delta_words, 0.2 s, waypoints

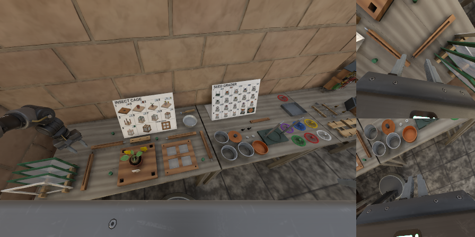R 601 475 82, 0 94 34, 100 0 0, 11. L -588 673 300, 11 99 -11, -74 1 -68, 48. Base. Head 0 52. Camera 831, 0 79 62, 100 0 0

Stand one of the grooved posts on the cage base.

R right 0 L left 8 down 29 away 2 tipnear 3 cw 15 tipright 1 B500500500
